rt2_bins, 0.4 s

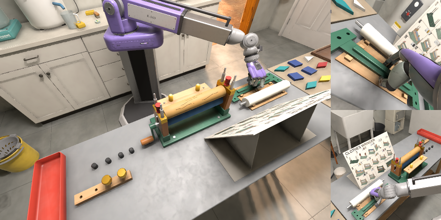R 374 695 22, 1 -1 -100, 92 40 1, 35, tips 15 25 121, 23 75 123, 6 75 122, -9 31 76, -18 32 68. Base. Camera 991 240 586, -65 -4 -76, 2 100 -7

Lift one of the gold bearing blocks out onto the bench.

0 129 129 160 131 129 128 126 128 129 128 128 127 128 128 128 128 128 128 128 128 128 128 128 128 128
